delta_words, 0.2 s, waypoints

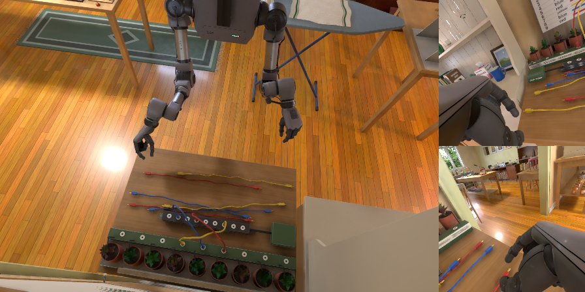R -292 1055 529, 26 70 -66, -96 12 -25, 11, tips 15 29 124, 22 65 126, 5 44 74, -11 40 66, -27 38 60. L 323 978 591, -5 97 -25, -36 21 91, 11, tips 15 -28 124, 22 -65 126, 5 -43 74, -11 -40 66, -27 -38 59. Base. Camera 1158, 3 87 48, 100 -3 0

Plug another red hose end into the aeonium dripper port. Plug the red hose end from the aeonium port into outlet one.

R left 1 near 7 tipaway 4 ccw 4 tipleft 7 open 1t500500500i500499500m500500499r500500500l500500499 L left 10 down 4 near 19 tipaway 1 cw 1 tipright 4 close 1t500500500i499501500m500500500r500500500l500500500 B500500500
